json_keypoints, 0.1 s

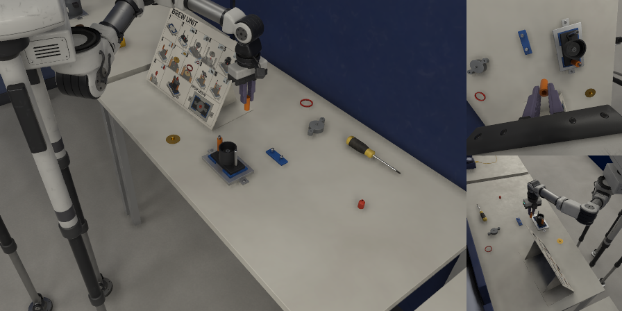R 692 -7 191, 0 0 -100, -96 -27 0, 15. Base. Camera 267 -1096 988, 25 71 -66, 94 -33 0
{"arm": {"points": [692.3, -7.5, 310.6, 709.3, -2.7, 190.6, 675.2, -12.2, 190.6]}, "base": [0.0, 0.0, 0.000]}

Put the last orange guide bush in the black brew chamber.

{"arm": {"points": [691.7, -7.5, 311.1, 701.7, -4.7, 191.1, 682.0, -10.2, 191.1]}, "base": [-24.0, -35.6, 0.000]}
